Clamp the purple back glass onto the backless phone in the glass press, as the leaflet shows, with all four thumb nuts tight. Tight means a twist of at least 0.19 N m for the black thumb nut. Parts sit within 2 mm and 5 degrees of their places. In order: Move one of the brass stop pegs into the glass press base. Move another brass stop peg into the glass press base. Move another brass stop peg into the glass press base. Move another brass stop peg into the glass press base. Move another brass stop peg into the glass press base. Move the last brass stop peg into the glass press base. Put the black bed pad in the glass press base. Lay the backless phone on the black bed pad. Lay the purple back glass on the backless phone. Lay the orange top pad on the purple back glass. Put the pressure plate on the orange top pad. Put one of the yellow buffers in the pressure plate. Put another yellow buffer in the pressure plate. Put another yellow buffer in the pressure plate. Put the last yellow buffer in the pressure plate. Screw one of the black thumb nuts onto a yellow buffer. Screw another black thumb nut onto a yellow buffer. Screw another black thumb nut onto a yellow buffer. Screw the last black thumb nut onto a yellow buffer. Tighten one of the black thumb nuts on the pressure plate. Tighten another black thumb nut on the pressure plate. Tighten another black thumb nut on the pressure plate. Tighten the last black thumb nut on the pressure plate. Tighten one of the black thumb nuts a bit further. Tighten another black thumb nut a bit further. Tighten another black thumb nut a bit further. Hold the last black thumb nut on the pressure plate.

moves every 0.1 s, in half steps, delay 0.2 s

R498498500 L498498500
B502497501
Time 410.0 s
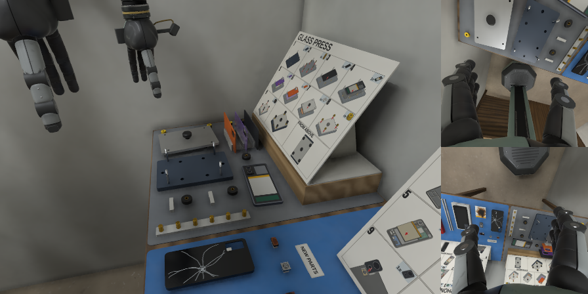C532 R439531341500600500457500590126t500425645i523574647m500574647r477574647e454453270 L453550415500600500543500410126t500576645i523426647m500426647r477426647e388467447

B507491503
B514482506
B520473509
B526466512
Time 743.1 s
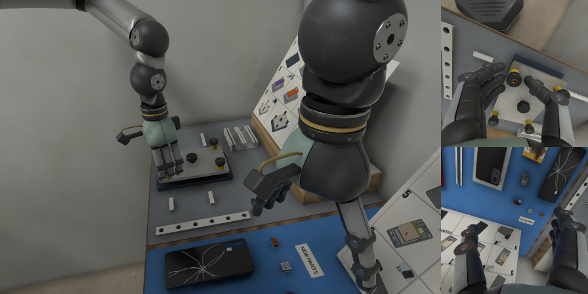C532 R525567308500600500443500582126t500425645i523574647m500574647r477574647e542464243 L460598389500600499442501582032t500526645i523476646m500476647r477477646e415498439

L498500500500382500500t500498500i500501500m500502500r500501500e506490499
L498498500500384500500t500495500i500505500m500506500r500505500
L498498500500390500500e505498497
L496500499500434500500t500495500i500505500m500506500
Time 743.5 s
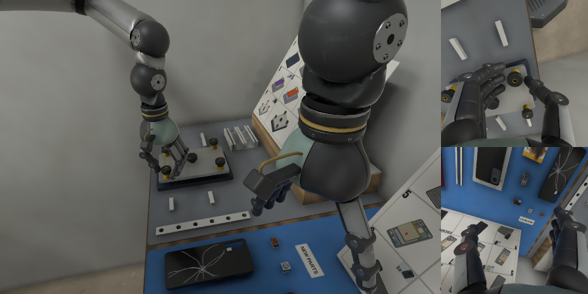C532 R525567308500600500443500582126t500425645i523574647m500574647r477574647e542464243 L460599390500600500400500507032t500526645i523476646m500476647r477477646e415498439

L500498500500474500500t500501500i500505500m500505500r500505500
L500498498t500499500i500499500m500501500r500499500
Lt500495499i500501500m500502499r500501500
L498498498500510500500t500490497i500502499m500503498r500502499
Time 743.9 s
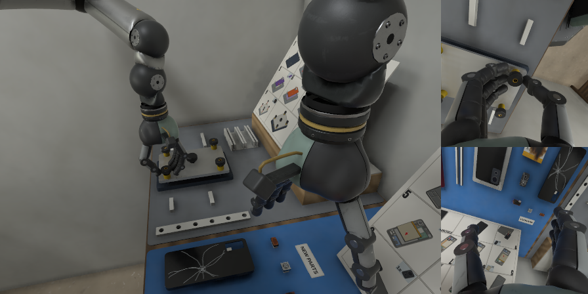C532 R525567308500600500443500582126t500425645i523574647m500574647r477574647e542464243 L460598390500600500410500456023t500523645i523482646m500482647r477482646e415498439

L498498498500550500500t500489496i500504499m500505498r500504499
L498496498500592500500e506490499
L500496498500612500500t500490497i500503499m500507498r500503499
L500496498500616500500t500491497e508484500
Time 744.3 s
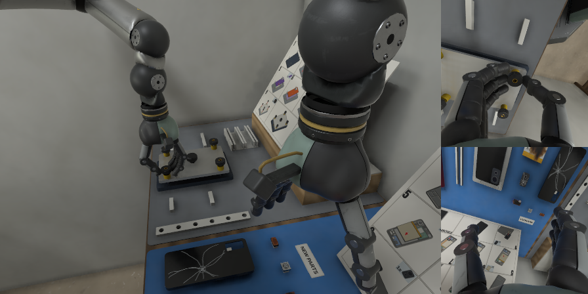C532 R525567308500600500443500582126t500425645i523574647m500574647r477574647e542464243 L460598390500600500407500463022t500521645i523483646m500482647r477483646e415498439

L498496498500618500500m500508498
L499496496500616500500
L498496498500614500500e506486501
L497496497500616500500
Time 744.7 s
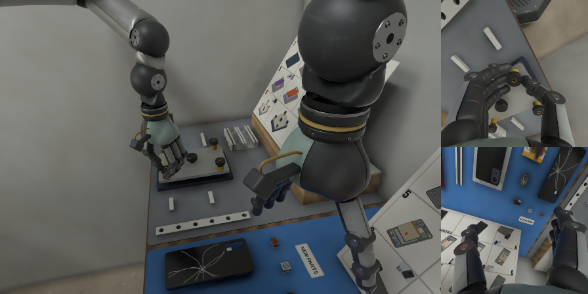C532 R525567308500600500443500582126t500425645i523574647m500574647r477574647e542464243 L460598390500600500410500544021t500520644i523486645m500481647r477486645e417495439

L497496497500618500500m500509497r500501500
L497496497500616500500e506488499
L495496497500618500500
L495496497500616500500e511484498
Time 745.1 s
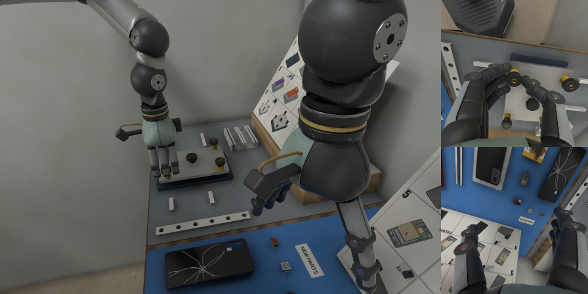C532 R526567308500600500443500582126t500425645i523574647m500574647r477574647e542464243 L460598389500600500475500597021t500520644i523486645m500481647r477486645e418493439

L495496497500616500500
L494496499500616500500
L494496499500618500500e511488496
L496496499502616500500
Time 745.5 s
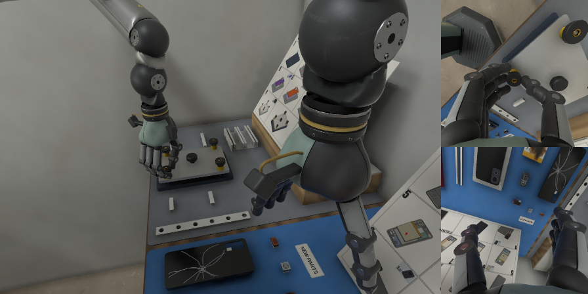C532 R526567308500600500443500582126t500425645i523574647m500574647r477574647e542464243 L461598389500600500558500581021t500520645i523486645m500481647r477487645e420490438

L496496501502616500500i500501500
L496496501500616500500e507484497
L496496501500618500500
L497498503500616500500e493506503
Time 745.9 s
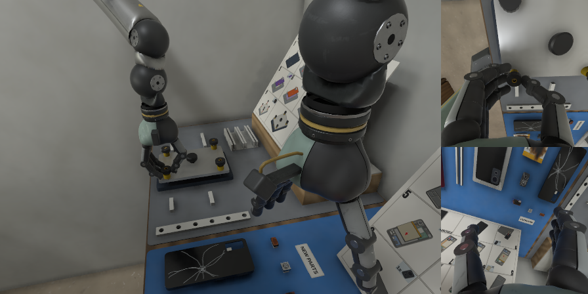C532 R526567308500600500443500582126t500425645i523574647m500574647r477574647e542464243 L460598389500600500600500496021t500520645i523486645m500481647r477487645e422488438

L497496503500616500500
L497496503500616500500
L497496503500616498500m500509497
L499496504500616498500t500493498m500507498e505482497
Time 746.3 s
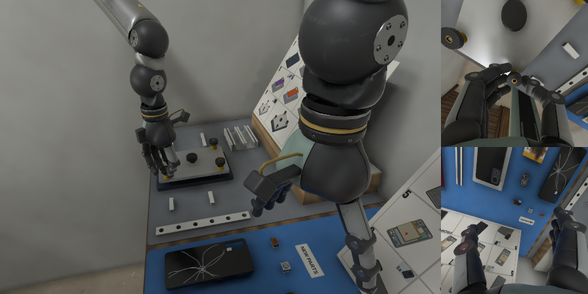C532 R525567308500600500443500582126t500425645i523574647m500574647r477574647e542464243 L460598389500600500560500420021t500520645i523487645m500481647r477487645e421487438

L500496502500616500500t500498499m500502499
L500496502500600500500t500501500m500499500
L500496502500516500500i500499500r500499500
L498496502500432500500i500498500m500499500r500498500
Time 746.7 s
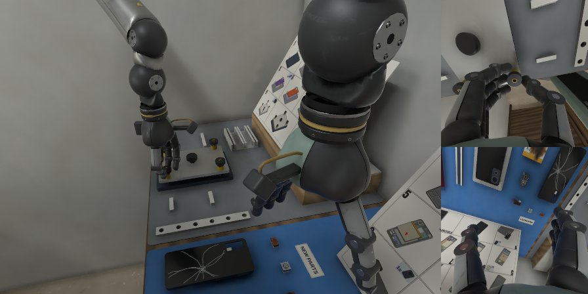C532 R525567308500600500443500582126t500425645i523574647m500574647r477574647e542464243 L460598389500600500477500403021t500520645i523487645m500481647r477487645e423484437

L498498500500392500500t500500499m500498500e493512503
Re499498504 L498500500500382500500t500503500i500496500m500496500r500496500
L498498500500382500500t500504500i500495500m500495500r500495500
L498498500502380500500t500504500i500496500r500496500
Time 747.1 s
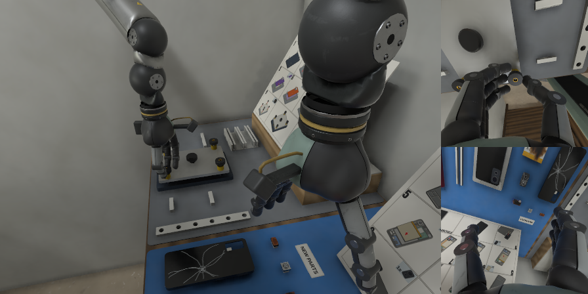C532 R525567308500600500443500582126t500425645i523574647m500574647r477574647e542464243 L460598390500600500494500400024t500522645i523486645m500480647r477486645e421485438

L497502497502382500500t500502500i500495501r500495501
L497500497500382500500t500500499i500495501r500495501e498512502
L497498497500380500500t500499500m500500499
L498498498500382500500i500497501r500497501
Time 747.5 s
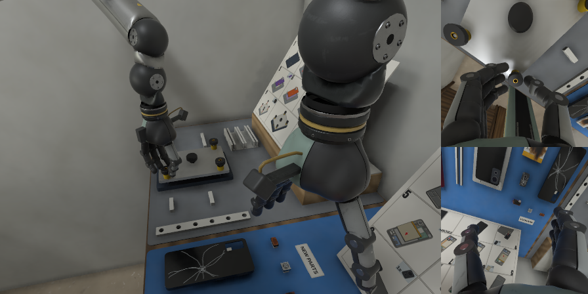C532 R525567308500600500443500582126t500425645i523574647m500574647r477574647e542463243 L460598390500600500580500440033t500526645i523481645m500475647r477481645e420489438

L498500498500384500500r500498501e496514501
L500500498500384500500
L500498498500384500500i500499500
L498498498502384500500e500508502
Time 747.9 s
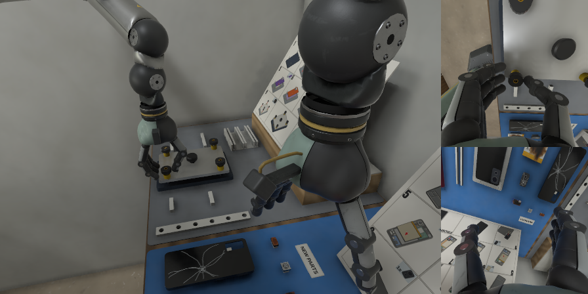C532 R525567308500600500443500582126t500425645i523574647m500574647r477574647e542463243 L460598389499600500596501526032t500526645i523477646m500476646r477477646e419491439

L500498500502384500500
L500500498500382500500
L498500500500384500500e496510501
L498498500500382500500
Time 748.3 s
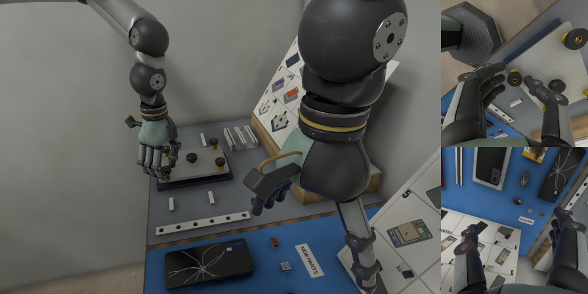C532 R525567308500600500443500582126t500425645i523574647m500574647r477574647e542463243 L460598389500600500541500591032t500525645i523476646m500476646r477477647e418494439

L500498500500382500500
L500498500500380500500e496512499
L498500500500384500500
L500498500500382500500e498506500
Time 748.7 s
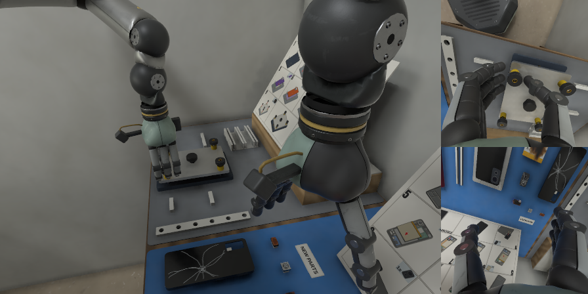C532 R526567308500600500443500582126t500425645i523574647m500574647r477574647e542463243 L460598389500600500455500590032t500525645i523476646m500476646r477476647e416496439

L498498500500382500500
L498498500500382500500t500498500i500501500m500501500r500502500
L498500500500384500500t500495500i500505500m500505500r500505500e498506500
L498498500500392500500m500508500r500505500
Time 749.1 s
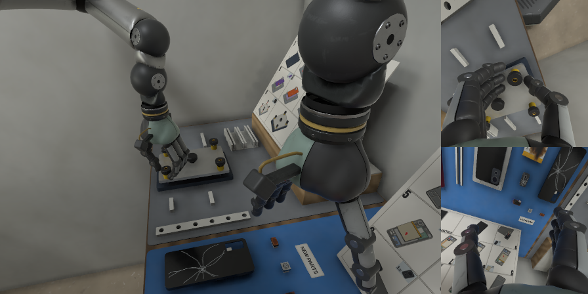C532 R525567308500600500443500582126t500425645i523574647m500574647r477574647e542463243 L461598389500600500403500522032t500525645i523476646m500476646r477476647e415498439

L498498500500432500500t500495500i500505500m500504500r500505500
L498500500500476500500t500501500i500505500m500504500r500505500
Lt500499500i500501500m500499500r500501500
L500498498t500496499m500502500r500501500
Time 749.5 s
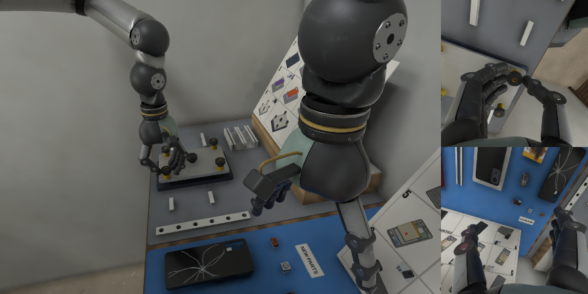C532 R525567308500600500443500582126t500425645i523574647m500574647r477574647e542463243 L460598390500600499412500452023t500522645i523480646m500481646r477481647e414500439

L498498498502508500500t500491497i500501499m500503499r500502499
L498498498502550498500t500489496i500503498m500505498r500504498
L500498500500594498500i500503499e511476498
L500498500500614500500t500491497i500503499m500506498r500503499e517466498
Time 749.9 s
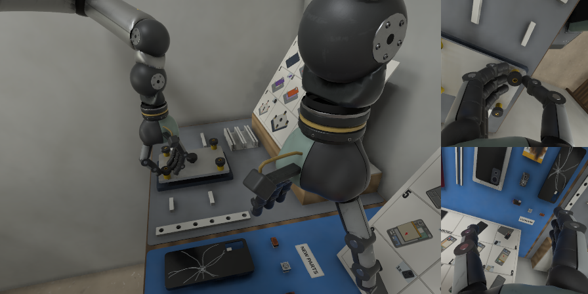C532 R525567308500600500443500582126t500425645i523574647m500574647r477574647e542463243 L460598389500600500412500452022t500521645i523482646m500481647r477483647e415500439

L500498498500616500500i500502500
L500498498500616500500e506484501
L500498498500618500500m500507498
L498498498500618500500
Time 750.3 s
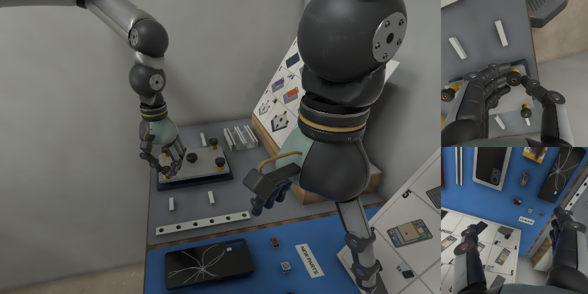C532 R525567308500600500443500582126t500425645i523574647m500574647r477574647e542463243 L460598389500600500401500517021t500519644i523485645m500481646r477487645e417495439

L499498496500616500500
L498498498500616500500
L498498498500618500500
L497498497500618500500
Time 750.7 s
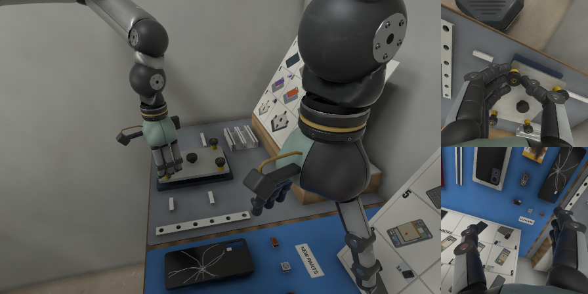C532 R525567308500600500443500582126t500425645i523574647m500574647r477574647e542463243 L460598389500600500460500592020t500519644i523486645m500481646r477487645e417493439

Re502502502 L497498497500618500500e509488498
L497498497500618500500
L494498499500616500500
L494498499500616500500e509486498
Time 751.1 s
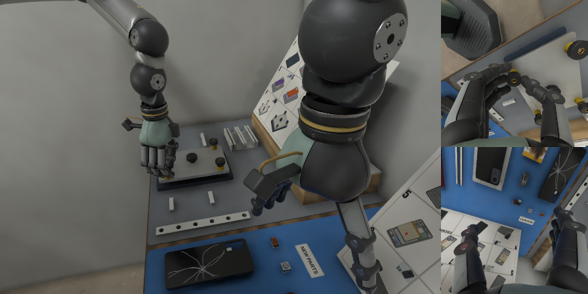C532 R526567308500600500443500582126t500425645i523574647m500574647r477574647e542463243 L460598389500600499536501593020t500519644i523486645m500481646r477487645e418492439

L494498499502618500500
L494500501502616500500
L494500501500618500500e507486497
L496498501500618500500
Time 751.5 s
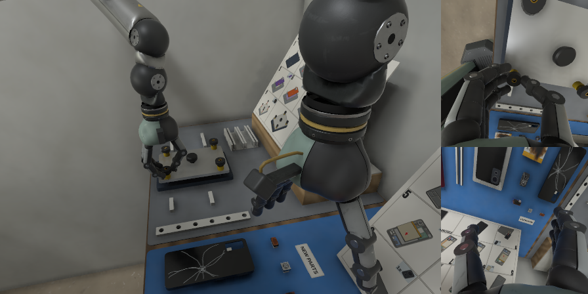C532 R526567308500600500443500582126t500425645i523574647m500574647r477574647e542463243 L460598389500600500598500520021t500519644i523486645m500481646r477487645e420489438

L495498503500618500500
L495498503500618500500
L495498503502618500500
L497498503502616500500e498510502
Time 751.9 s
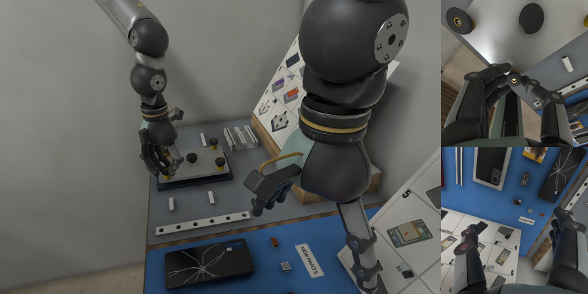C532 R526567308500600500443500582126t500425645i523574647m500574647r477574647e542464243 L460598389500600500578500438020t500519644i523486645m500481646r477487645e422486438

L497500503500618500500t500494498m500505499
L497500503500620500500t500498500m500502500
L500498502500600500500t500501500m500499500
L500498502500518500500i500499500r500499500
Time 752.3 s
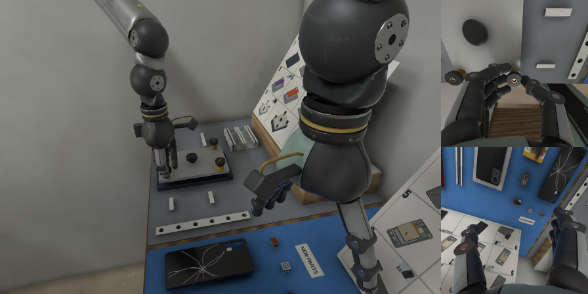C532 R526567308500600500443500582126t500425645i523574647m500574647r477574647e542464243 L460598389499600500512500401020t500519644i523486645m500481646r477487645e421487438

L498500502500432500500t500501500i500498500m500499500r500498500
L498500502500390500500m500499500
L498498500500382498500t500503499i500496500m500496500r500496500e493512503
L498498500502384498500t500504499i500496500m500496500r500496500
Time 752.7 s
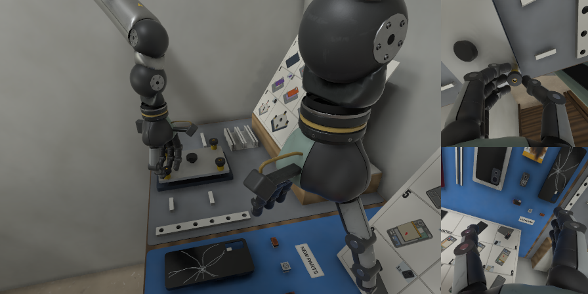C532 R526567308500600500443500582126t500425645i523574647m500574647r477574647e542464243 L460598389499600500484500401024t500521645i523485645m500480646r477487645e421487438

L498498500500382500500m500497500
L498498498500382500500m500499500e495512503
L497498497500382500500t500501500i500497501r500495501
L498498498500382500500i500496501r500495501
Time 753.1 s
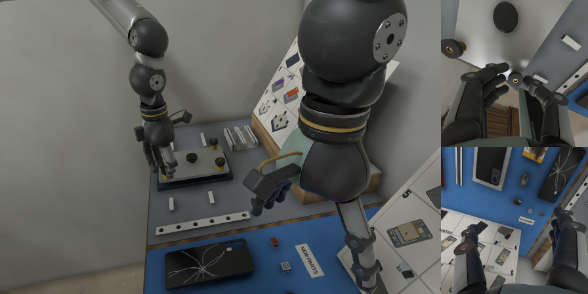C532 R525567308500600500443500582126t500425645i523574647m500574647r477574647e542464243 L460598389500600500567500425031t500525644i523482645m500476647r477483645e419490439

L498500500500384500500i500496501r500495501e498508500
L498500500500384500500t500500501
L498500498500384500500r500498501
L498498498500382500500
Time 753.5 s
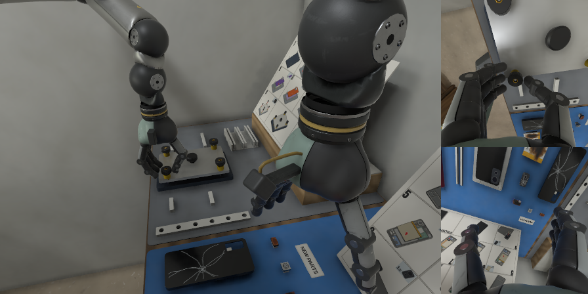C532 R525567308500600500443500582126t500425645i523574647m500574647r477574647e542463243 L460598389500600500600500494032t500526644i523479646m500476647r477479646e418493439

L498498498500382500500i500499500e498508500
L498498498500384500500
L500500498500384500500
L500500500500382500500
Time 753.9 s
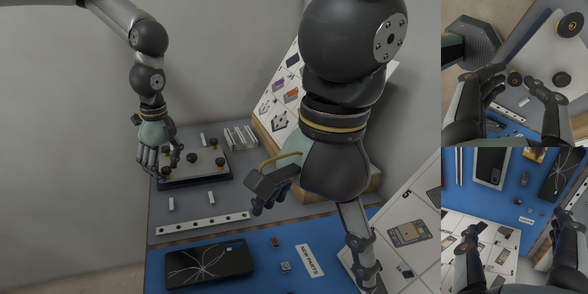C532 R525567308500600500443500582126t500425645i523574647m500574647r477574647e542463243 L460598389500600499560500580032t500526645i523477646m500476647r477476647e416495439

L500498500500382500500e498506502
L500498500500384500500
L500498500500384500500
L498500500500382500500e507494497
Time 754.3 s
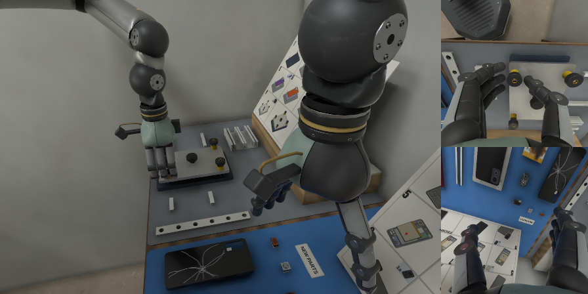C532 R525567308500600500443500582126t500425645i523574647m500574647r477574647e542464243 L460598389500600500476500597032t500526645i523476646m500476647r477476647e415498439

L498500500500380500500e508484500
L498500500500384500500
L498500500500384500500t500498500i500501501m500502500r500502500
L498498500500382500500t500494500i500504501m500505500r500505500e498510500
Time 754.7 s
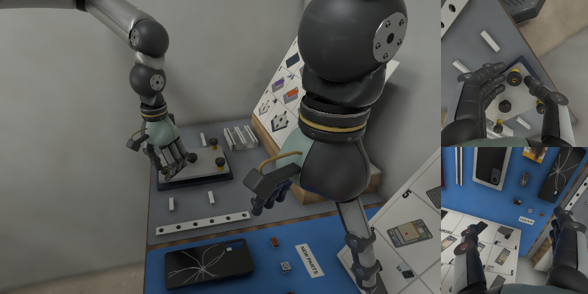C532 R525567308500600500443500582126t500425645i523574647m500574647r477574647e542463243 L460598389500600500415500552032t500526645i523476646m500476647r477476647e416497439

L498498500500388500500i500504500r500505500
L498498500500432500500t500494500i500506500m500505500r500506500
Lt500499500i500506500m500505500r500505500
L500500498500496498500t500498500i500501500m500501500r500501500
